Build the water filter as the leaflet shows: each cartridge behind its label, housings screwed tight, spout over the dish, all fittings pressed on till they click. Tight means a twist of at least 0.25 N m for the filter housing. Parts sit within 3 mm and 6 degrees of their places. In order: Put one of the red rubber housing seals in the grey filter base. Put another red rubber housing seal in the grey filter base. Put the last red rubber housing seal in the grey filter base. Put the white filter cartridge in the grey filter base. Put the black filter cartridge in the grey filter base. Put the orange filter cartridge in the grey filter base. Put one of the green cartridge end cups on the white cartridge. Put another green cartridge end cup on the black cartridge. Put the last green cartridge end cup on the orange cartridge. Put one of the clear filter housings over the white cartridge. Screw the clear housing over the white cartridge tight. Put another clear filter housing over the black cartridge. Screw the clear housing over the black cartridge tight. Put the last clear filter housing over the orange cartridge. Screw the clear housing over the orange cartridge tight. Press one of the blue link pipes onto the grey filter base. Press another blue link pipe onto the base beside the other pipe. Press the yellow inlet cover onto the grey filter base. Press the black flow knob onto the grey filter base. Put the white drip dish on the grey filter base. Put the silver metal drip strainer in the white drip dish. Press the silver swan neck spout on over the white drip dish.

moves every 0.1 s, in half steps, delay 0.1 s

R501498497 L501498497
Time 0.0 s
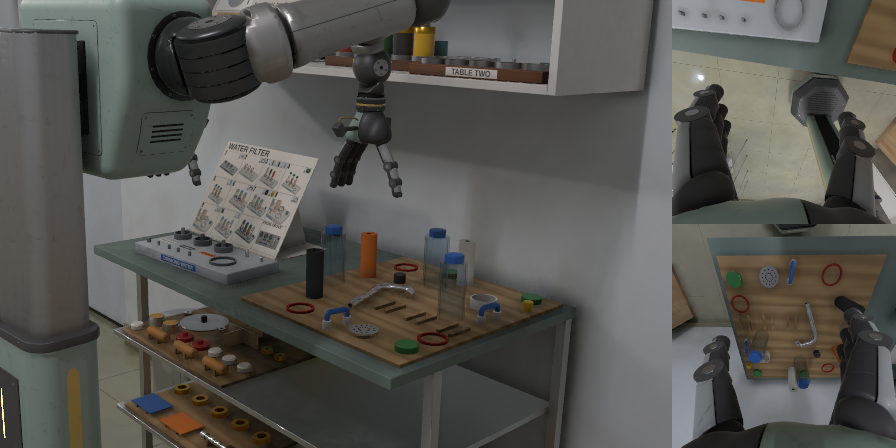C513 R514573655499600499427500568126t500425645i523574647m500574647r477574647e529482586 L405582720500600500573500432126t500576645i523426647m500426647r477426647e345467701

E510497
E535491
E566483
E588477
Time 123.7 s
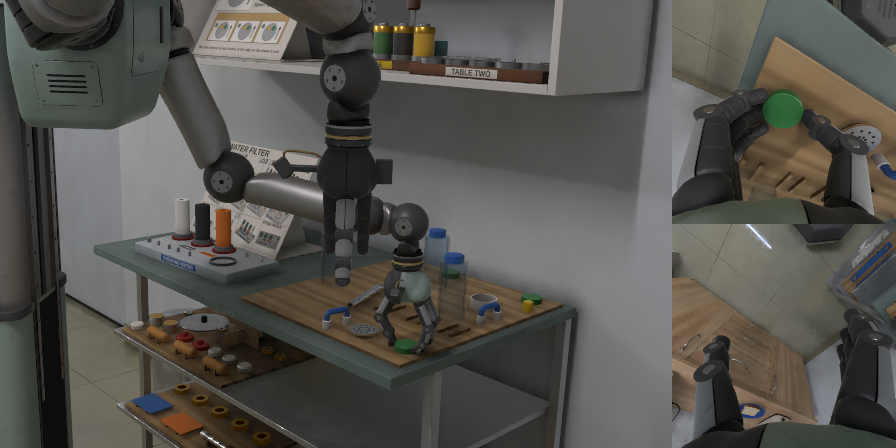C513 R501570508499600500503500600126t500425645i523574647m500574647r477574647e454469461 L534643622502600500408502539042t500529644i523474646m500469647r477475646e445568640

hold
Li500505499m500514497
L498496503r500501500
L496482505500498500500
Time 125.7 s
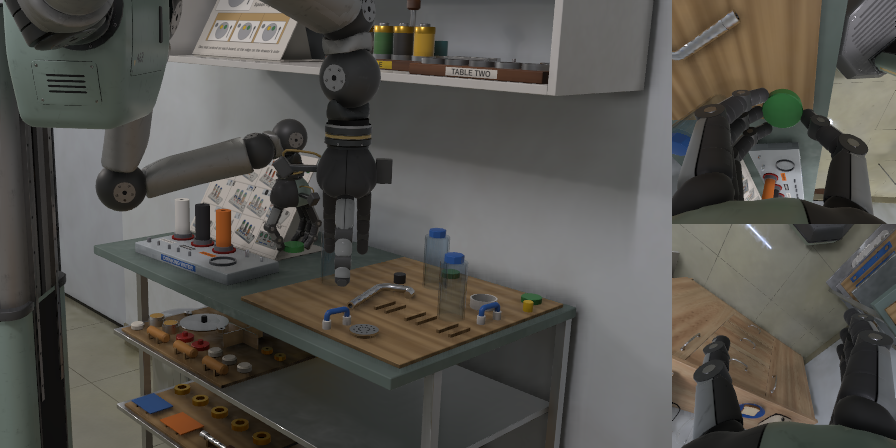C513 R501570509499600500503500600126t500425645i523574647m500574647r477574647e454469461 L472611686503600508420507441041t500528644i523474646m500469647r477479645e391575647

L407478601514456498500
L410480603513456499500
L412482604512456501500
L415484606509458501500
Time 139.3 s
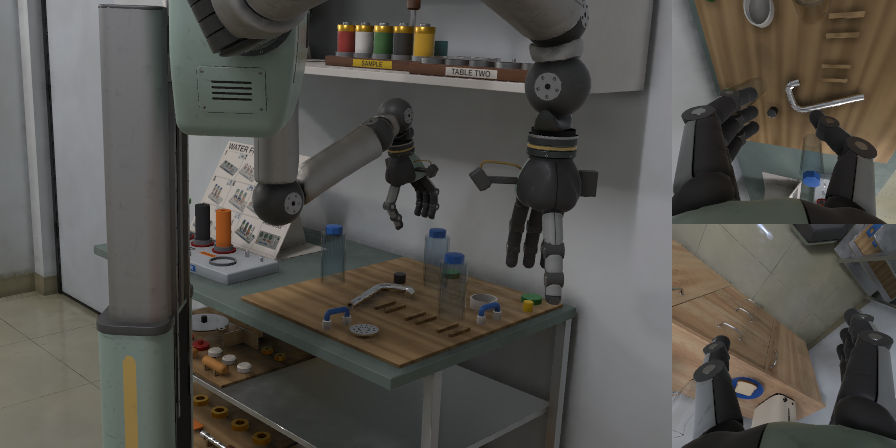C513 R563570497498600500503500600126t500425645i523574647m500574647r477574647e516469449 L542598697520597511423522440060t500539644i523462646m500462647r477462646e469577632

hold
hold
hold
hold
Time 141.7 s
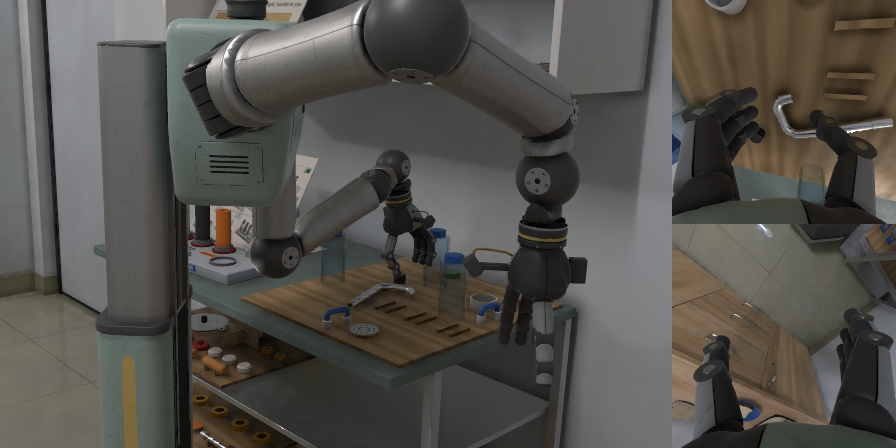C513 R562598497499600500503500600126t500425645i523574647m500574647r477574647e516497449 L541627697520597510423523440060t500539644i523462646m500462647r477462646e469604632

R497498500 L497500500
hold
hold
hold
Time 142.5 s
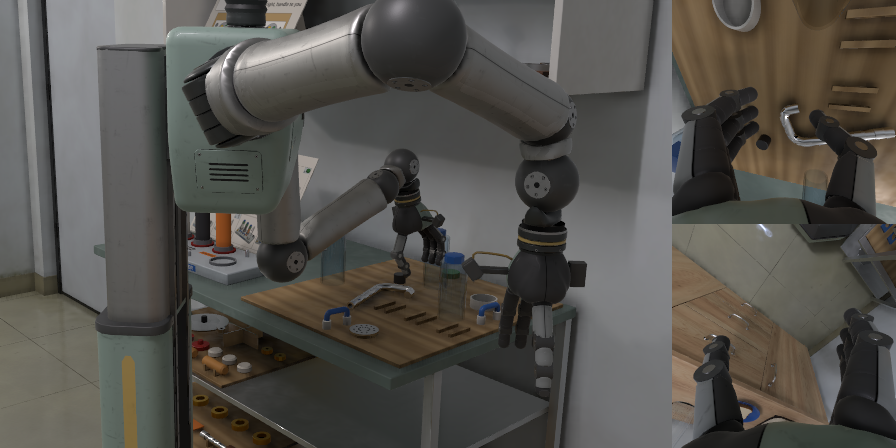C513 R562599497499600500503500600126t500425645i523574647m500574647r477574647e516498449 L549624695522597510424523440060t500539644i523462646m500462647r477462646e472606635

L614494507498492506500
L621504517493494510500
L627512516489494512500
L628518512489492512500
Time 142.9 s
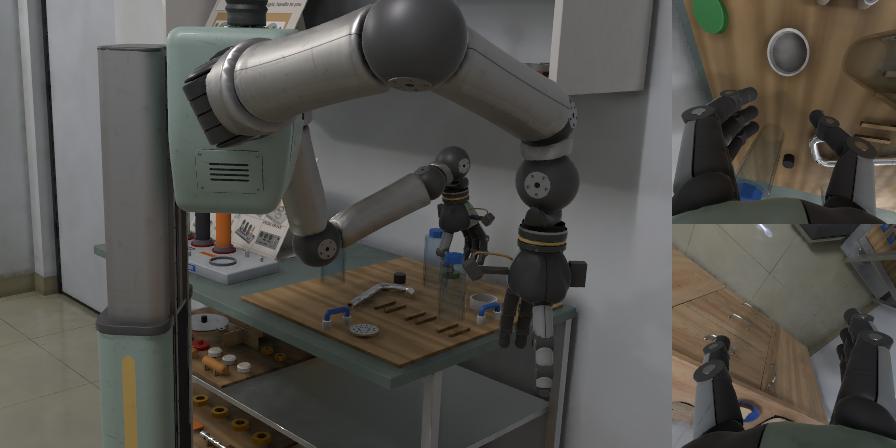C513 R562599497499600500503500600126t500425645i523574647m500574647r477574647e516498449 L574624696514599509426516435060t500539644i523462646m500462647r477462646e489602650

L623524508492490511500
L620526506493490510500
L599524503495492506500
L579524501496494505500
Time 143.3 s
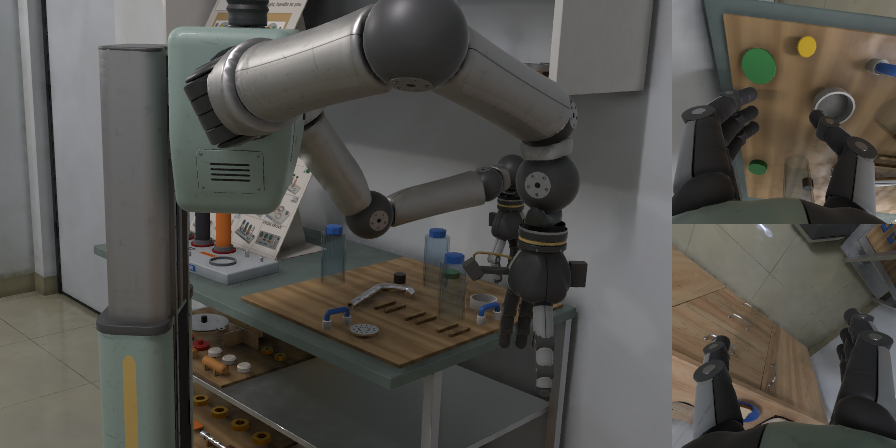C513 R562599497499600500503500600126t500425645i523574647m500574647r477574647e516498449 L600630698503600503430505429060t500539644i523462646m500462647r477462646e515589658

L557524500
L537520497498498499500
L515512496
L504502498
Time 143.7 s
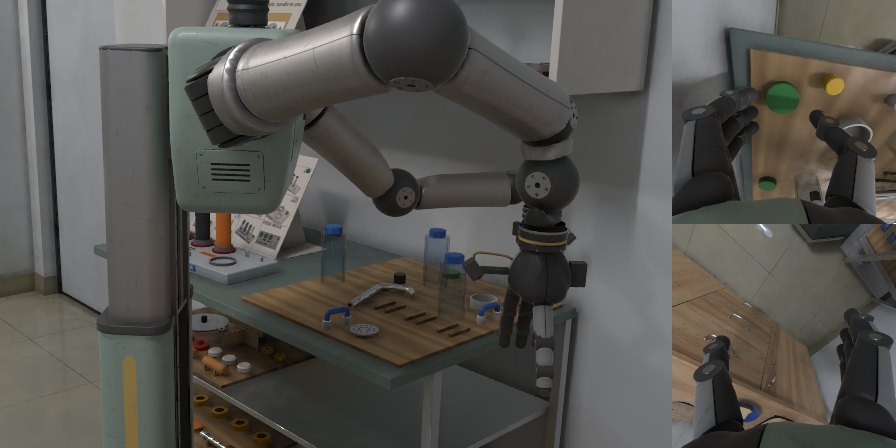C513 R562599497499600500503500600126t500425645i523574647m500574647r477574647e516498449 L611635699501600502432502427060t500539644i523462646m500462647r477462646e528577660

L498500499501500498500
hold
hold
hold
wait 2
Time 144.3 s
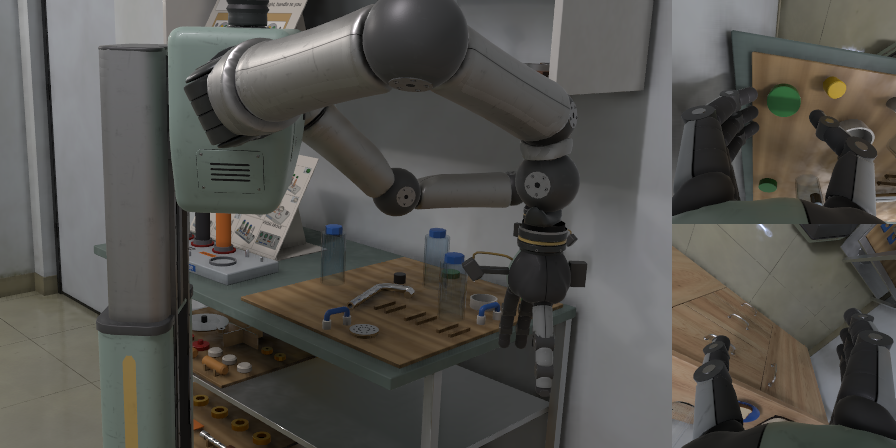C513 R562599497499600500503500600126t500425645i523574647m500574647r477574647e516498449 L612635699501600502432503427060t500539644i523462646m500462647r477462646e528577660

hold
L497498500
L499498502
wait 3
L497500500
L497504500
L498508499
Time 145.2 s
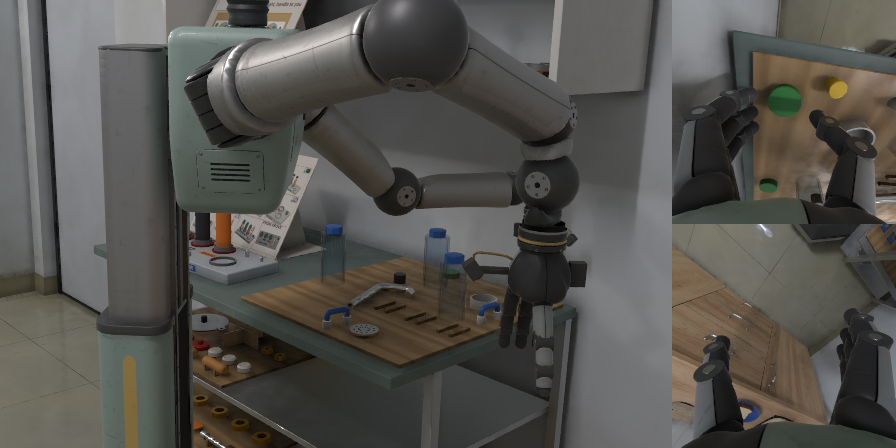C513 R562599497499600500503500600126t500425645i523574647m500574647r477574647e516498449 L612636699501600502432503427060t500539644i523462646m500462647r477462646e528577660

L498508499
L498508499
L498508499
L498508499
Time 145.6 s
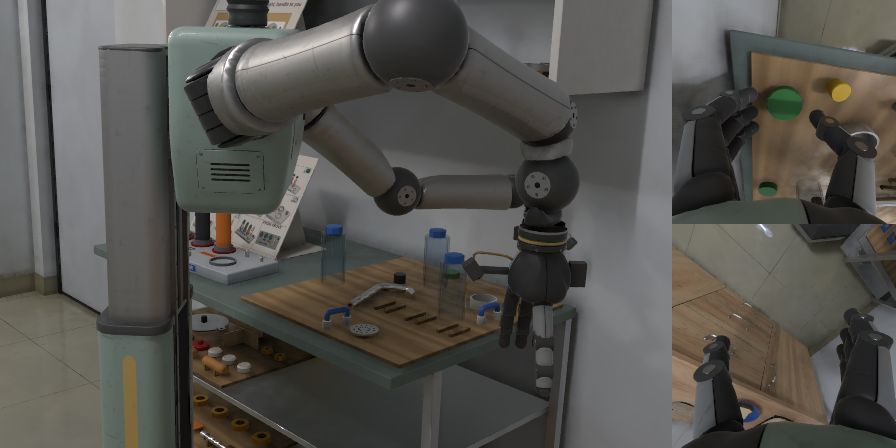C513 R562599497499600500503500600126t500425645i523574647m500574647r477574647e516498449 L612638699501600502432502427060t500539644i523462646m500462647r477462646e528576660

L497508500
L496508499
L497508498
L498508499
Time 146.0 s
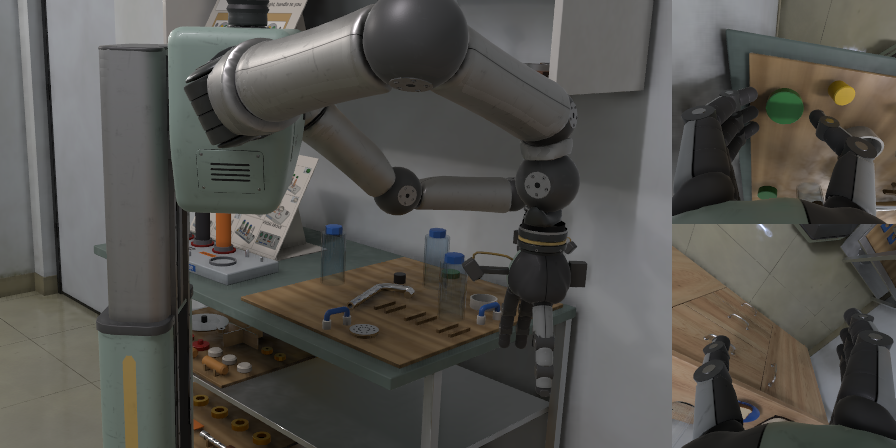C513 R562599497499600500503500600126t500425645i523574647m500574647r477574647e516498449 L612640699501600502432503427060t500539644i523462646m500462647r477462646e529576660

L498508499
L497508500
L497508500
L497504500
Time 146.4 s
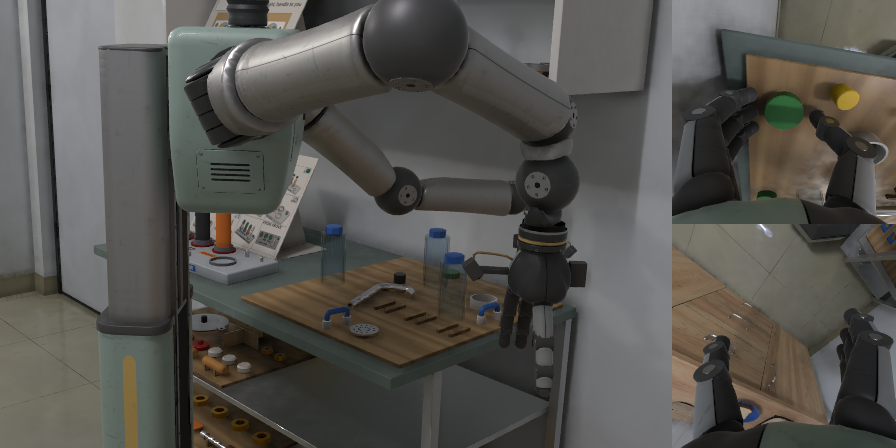C513 R562599497499600500503500600126t500425645i523574647m500574647r477574647e516498449 L612642699501600502432502427060t500539644i523462646m500462647r477462646e529576660

L497498500
hold
Lt500500501
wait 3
Lt500499500i500501500m500501500r500501500
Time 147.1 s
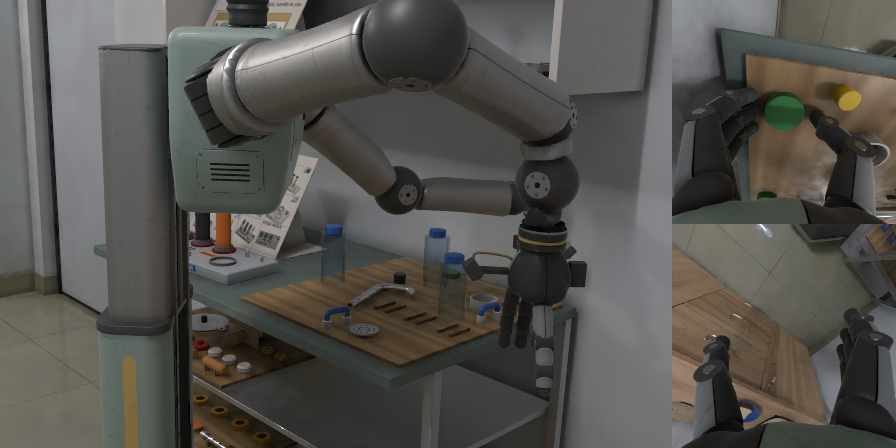C513 R562599497499600500503500600126t500425645i523574647m500574647r477574647e516498449 L612643699501600502432502427060t500540645i523462646m500462647r477462646e529576660

Lt500496500i500504501m500505500r500504500
Lt500492500i500508501m500508500r500508500
Lt500489500i500511500m500511500r500511500
Lt500488500i500512500m500511500r500512500
Lt500498500i500501500m500501500r500501500
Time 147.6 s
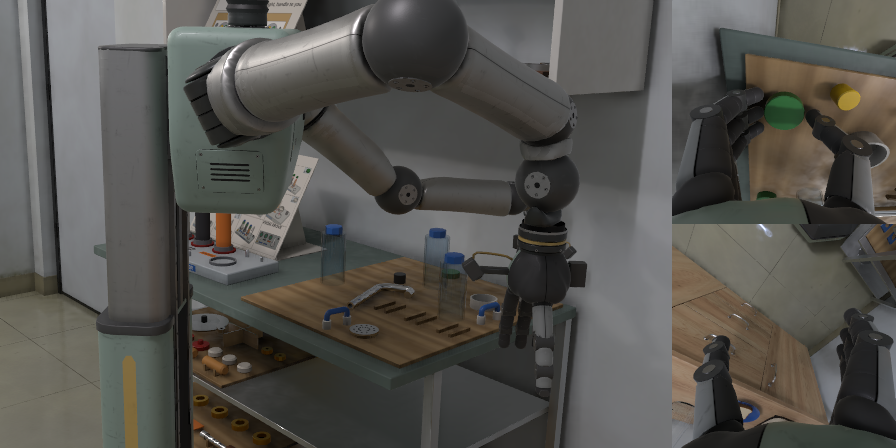C513 R562599497499600500503500600126t500425645i523574647m500574647r477574647e516498449 L612643699501600502432502427046t500534645i523470647m500470647r477470646e529576660

Lt500495498i500501499m500502499r500500499
Lt500490497i500502499m500506498r500501499
Lt500487496i500505498m500508498r500504499
Lt500489497i500504499
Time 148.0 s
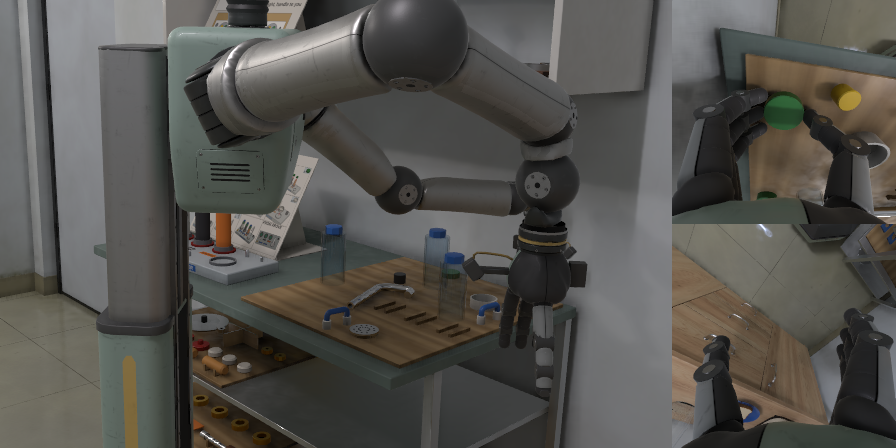C513 R562599497499600500503500600126t500425645i523574647m500574647r477574647e516498449 L612643699501600502432502427043t500530644i523474646m500470647r477473646e529576660

Lt500489498i500504500m500512498r500505500
Li500504500m500513498
Lm500514498
L498496499t500491499r500501500
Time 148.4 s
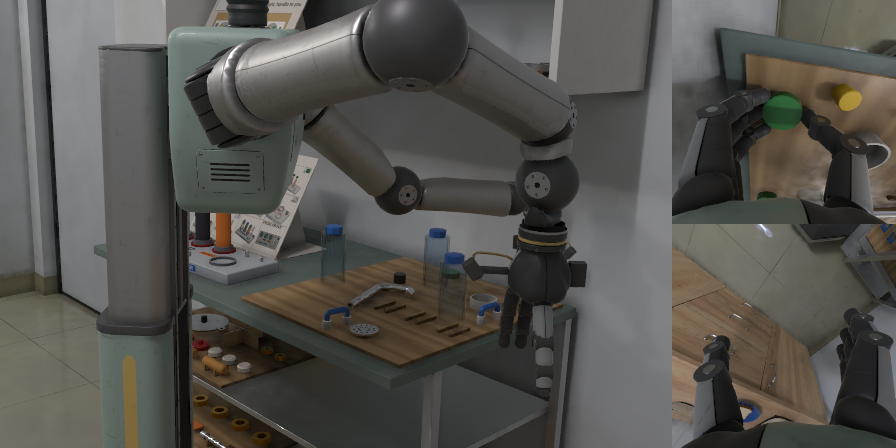C513 R562599497499600500503500600126t500425645i523574647m500574647r477574647e516498449 L612643699501600502432503427042t500529644i523476646m500469647r477478645e529576660

L494482501t500493499i500502500m500512498r500499500
L490462503
L475444511504498501500
L457428521508498499500
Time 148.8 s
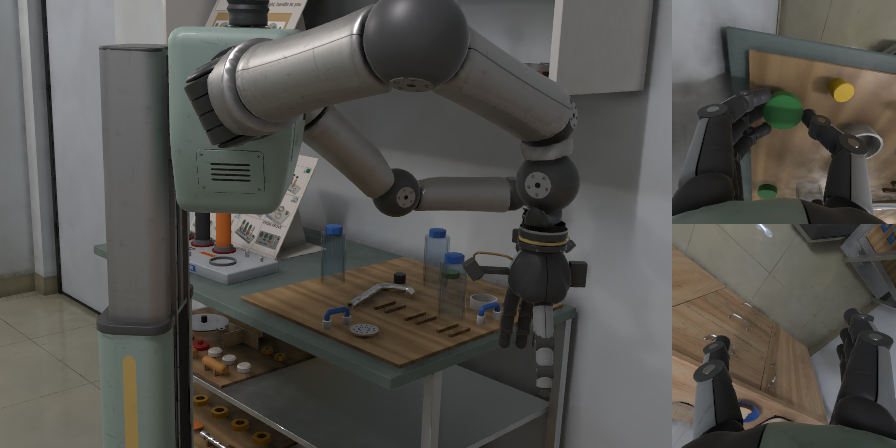C513 R562599497499600500503500600126t500425645i523574647m500574647r477574647e516498449 L611637700502600503432503427042t500529645i523477646m500469647r477478646e528577660

L440422538512498494500t500491498r500501500
L425416554516498492500t500489497i500503499m500513497
L415418562517498490500t500488497i500504499m500514497r500502500
L410420565518498489500
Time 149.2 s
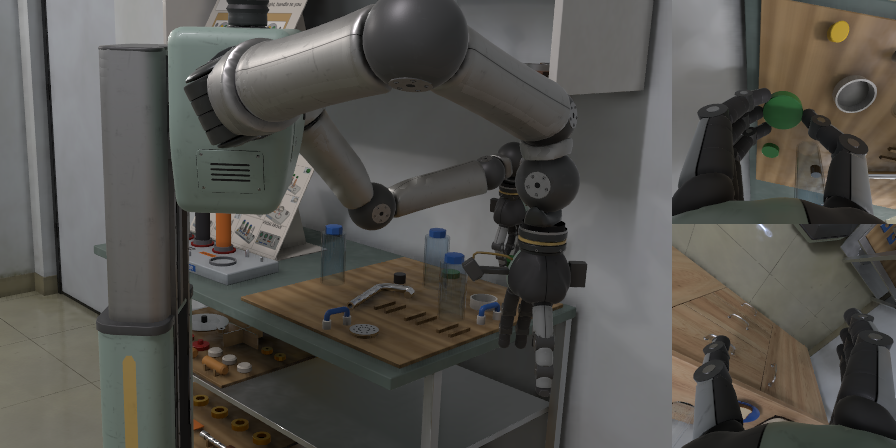C513 R562599497499600500503500600126t500425645i523574647m500574647r477574647e516498449 L598620709507599513433514427042t500529645i523477646m500469647r477478646e516586664

L407428566517500487500t500487497i500505499m500515497r500502500
L406434567517500487500
L399440567515502489500
L395450565514502491500
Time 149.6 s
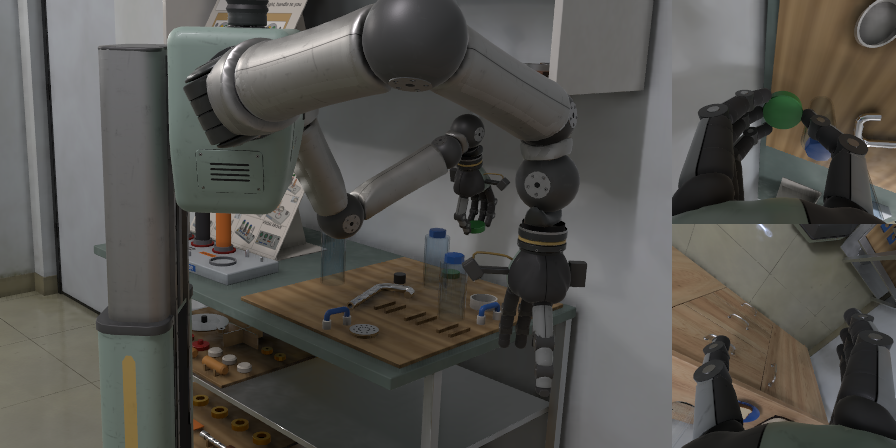C513 R562599498499600500503500600126t500425645i523574647m500574647r477574647e516498449 L578605723517595526436530430042t500529645i523477646m500469647r477479646e500592669

L387464563515502493500
L383478561511502498500
L381488561509502502500
L382494560506502505500
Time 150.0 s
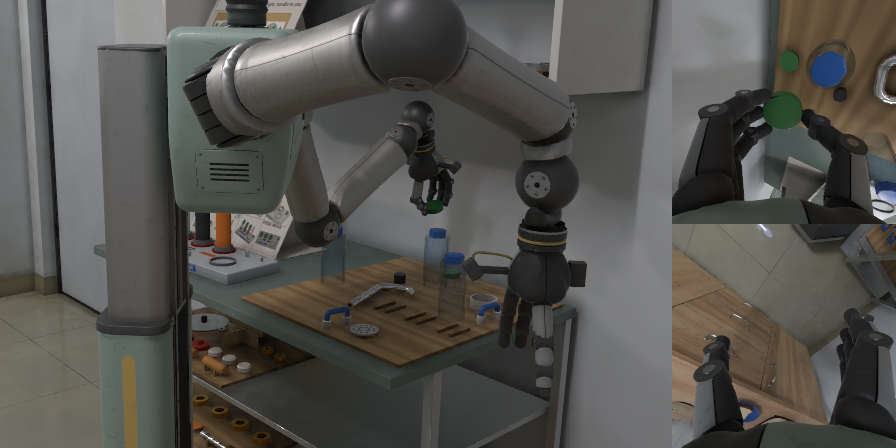C513 R562599498499600500503500600126t500425645i523574647m500574647r477574647e516498449 L554598737522592533436539434042t500529645i523477646m500469647r477480646e488597668

L380500558505500506500
L379504557504500508500
L380506556505500511500
L379508553503500512500
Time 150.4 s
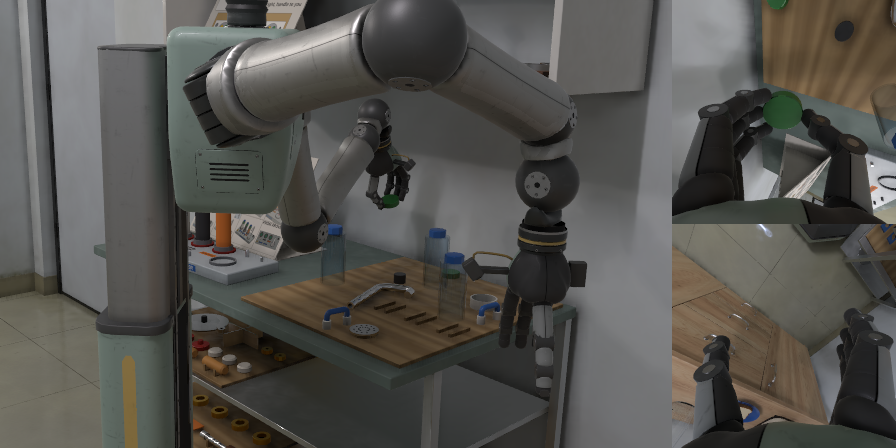C513 R562599498499600500503500600126t500425645i523574647m500574647r477574647e516498449 L528598750519591536433539436042t500529645i523477646m500469647r477480646e482599666

L379508553501502513500
L381506554499502514500
L378506555499500514500
L379508553498502513500
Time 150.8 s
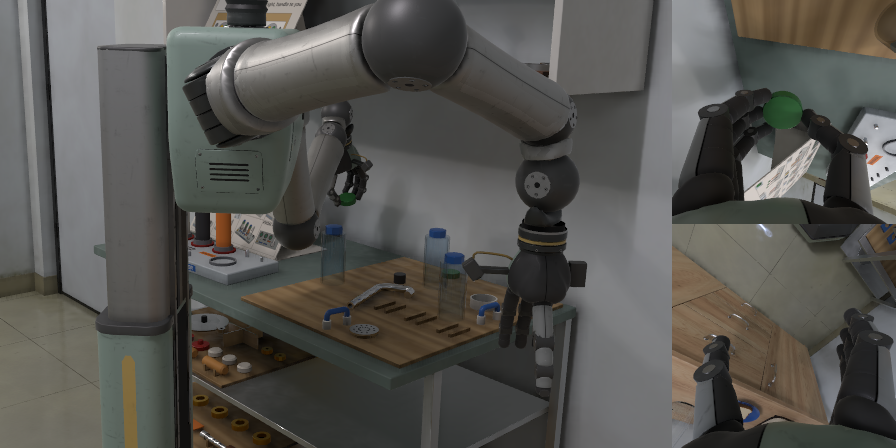C513 R562599498499600500503500600126t500425645i523574647m500574647r477574647e516498449 L502600762511593536429533438042t500529645i523477646m500469647r477480646e477599668

L378508552495504514500
L379506550492504514500
L378504552491506513500
L379506553487508511500
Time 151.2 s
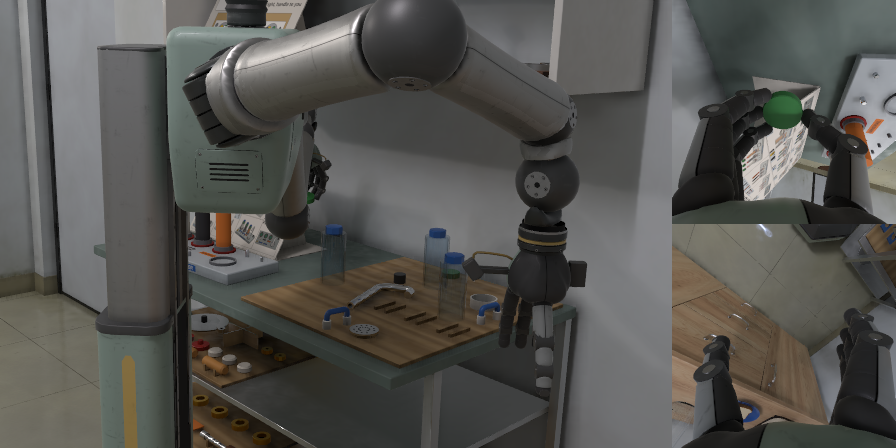C513 R562599498499600500503500600126t500425645i523574647m500574647r477574647e516498449 L475602773503595531424523439042t500529645i523477646m500469647r477480646e472595677

L379506550486510509500
L376504548484512508500
L373500541482514504500
L371496534480516503500
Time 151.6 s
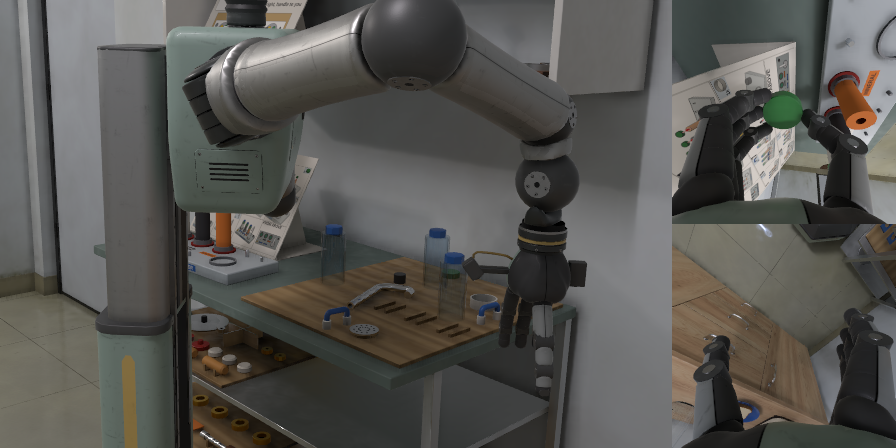C513 R562599498499600500503500600126t500425645i523574647m500574647r477574647e516498449 L448604784500598520418511444042t500529645i523477646m500469647r477480646e464586690

L373496521482518501500
L371494510483520500500
L388500500486520499500
L408506494492518501500
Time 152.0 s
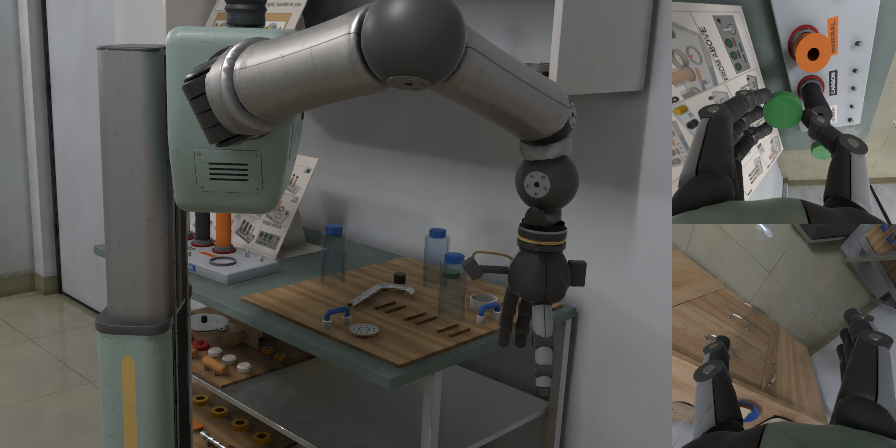C513 R562599498499600500503500600126t500425645i523574647m500574647r477574647e516498449 L421604788503600505411505455042t500529645i523477646m500469647r477480646e449571702

L431518489496512502500
L453526490497508500500
L475520494
L490506497
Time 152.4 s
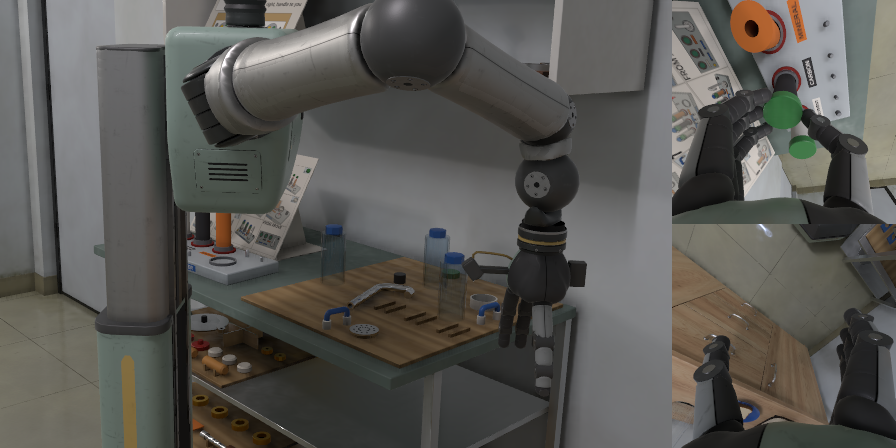C513 R562599498499600500503500600126t500425645i523574647m500574647r477574647e516498449 L408608787503600501407503463042t500529645i523477646m500469647r477480646e440564704

hold
hold
hold
hold
hold
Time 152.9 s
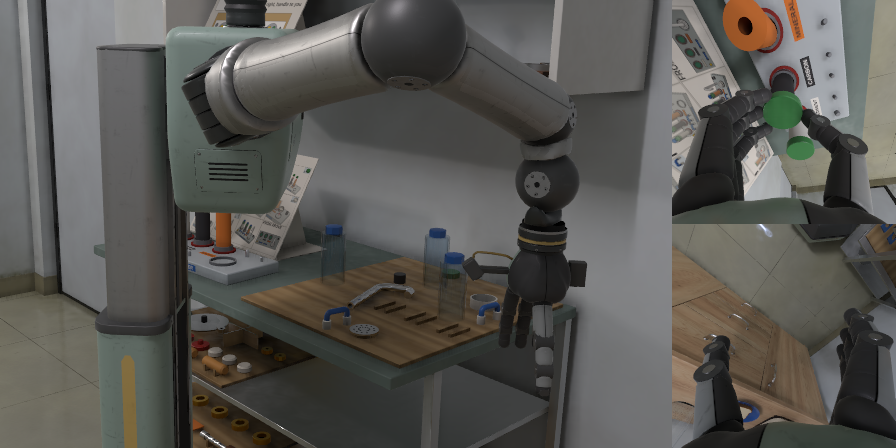C513 R562599498499600500503500600126t500425645i523574647m500574647r477574647e516498449 L408609786503600501407503463042t500529645i523477646m500469647r477480646e440564704

L498500499t500489497i500505498m500516496
L500502500500500503500
L500504500
L498506499502500501500
L498506499
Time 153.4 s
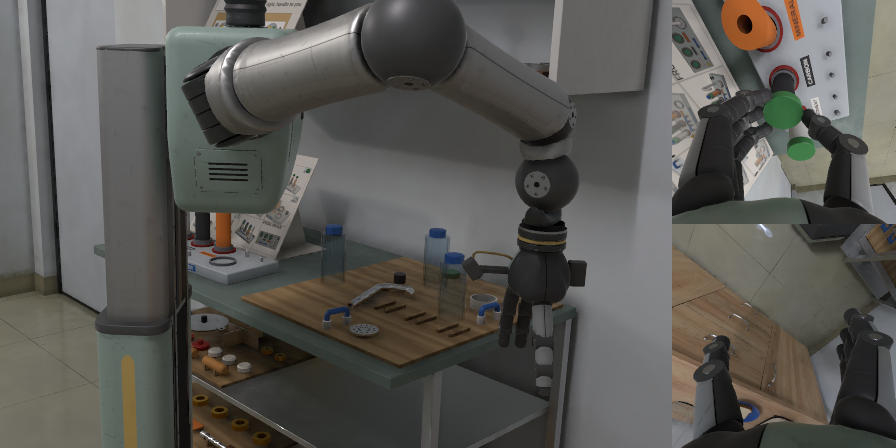C513 R562599498499600500503500600126t500425645i523574647m500574647r477574647e516498449 L408610787501600501407502463042t500529645i523478645m500470647r477480646e440564703

L498506499
L498508499
L498498499
hold
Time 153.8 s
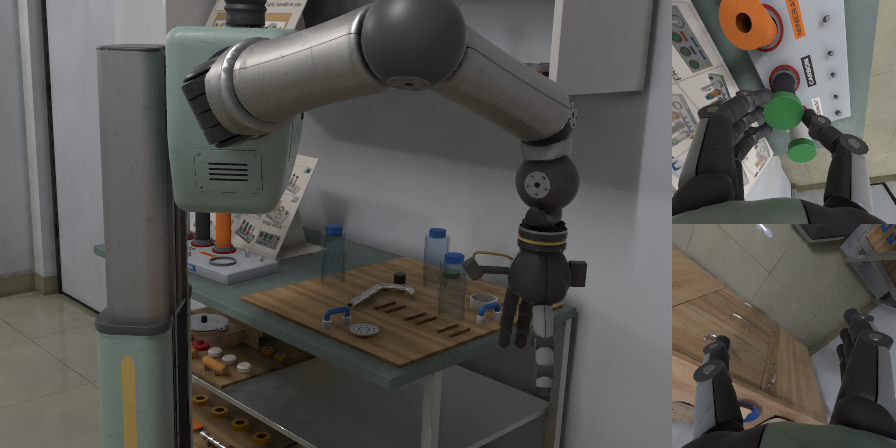C513 R562599498499600500503500600126t500425645i523574647m500574647r477574647e516498449 L408611787501600502407502463041t500530645i523478645m500470646r477480646e440564703

hold
L497500498
hold
hold
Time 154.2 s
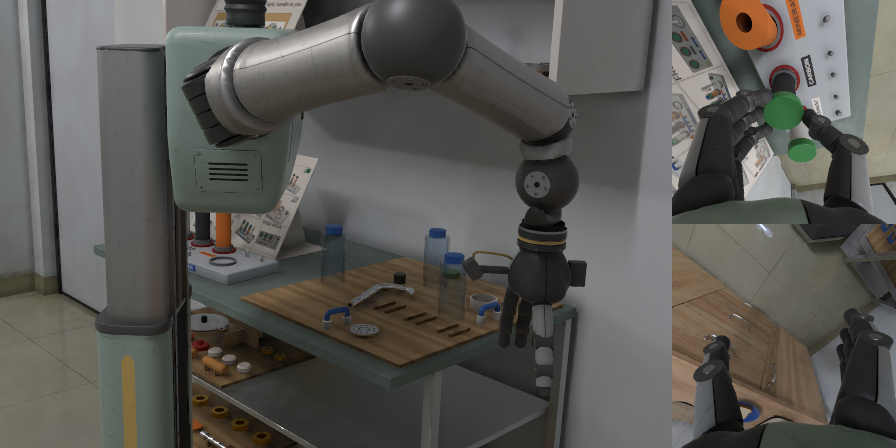C513 R562599498499600500503500600126t500425645i523574647m500574647r477574647e516498449 L408610787501600502407502463042t500530645i523479645m500470647r477480646e440564703

L497494498
L497492498
L498492499
hold
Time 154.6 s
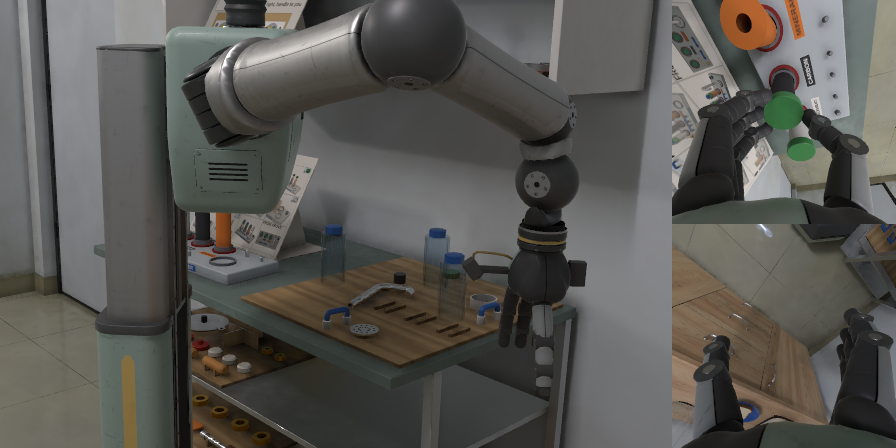C513 R562599498499600500503500600126t500425645i523574647m500574647r477574647e516498449 L408610787501600502407502463042t500530645i523479645m500470647r477480646e440564703

hold
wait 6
L498498496
hold
hold
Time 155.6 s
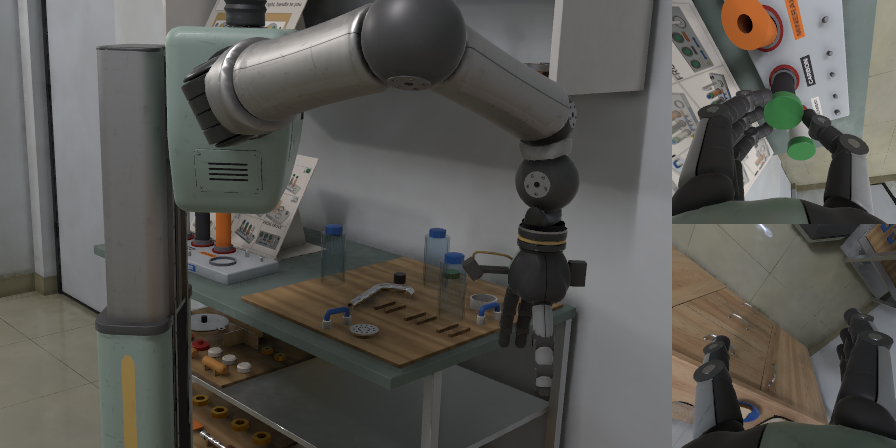C513 R562599498499600500503500600126t500425645i523574647m500574647r477574647e516498449 L408609787501600502407502463042t500530645i523479645m500470647r477480646e440564703

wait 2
L500498500499500502500
L500500500
L498502499
L500506497
